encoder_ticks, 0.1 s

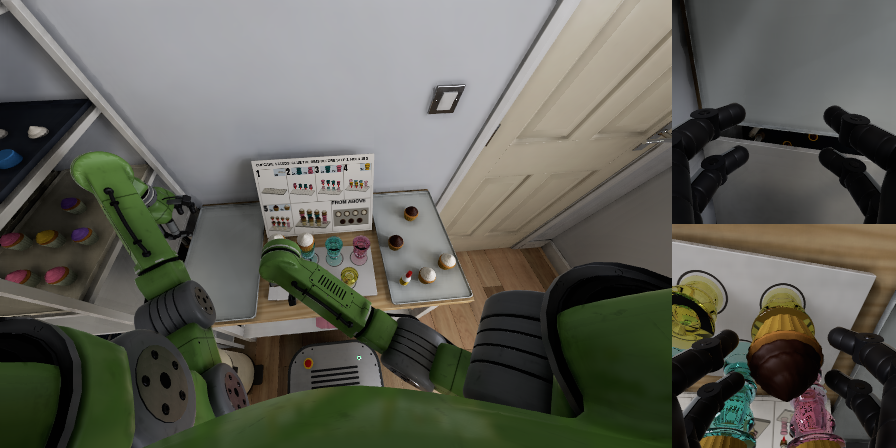R joints -53 -32 79 59 29 -115 -9, 364 105 109, 25 6 -97, -14 99 2, 65, tips 19 -40 146, 18 40 147, -18 40 147, -18 -40 147. L joints 29 -7 79 50 63 -144 30, 510 407 229, 21 0 -98, -98 0 -21, 57, tips 18 36 147, 18 -36 147, -18 -36 147, -18 36 147. Torso joints 727. Base. Camera 102 -5 781, 54 -5 -84, -9 -100 0
1449,1679,2951,2720,2374,735,1949,65,19,-40,146,18,40,147,-18,40,147,-18,-40,147,2379,1970,2944,2612,2767,412,2392,57,18,36,147,18,-36,147,-18,-36,147,-18,36,147,727,0,0,2048

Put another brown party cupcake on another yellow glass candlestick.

1448,1673,2977,2720,2391,705,1963,65,19,-41,146,18,41,147,-18,41,147,-18,-41,147,2379,1970,2944,2612,2767,412,2392,57,18,36,147,18,-37,146,-18,-36,147,-18,37,147,727,0,0,2048
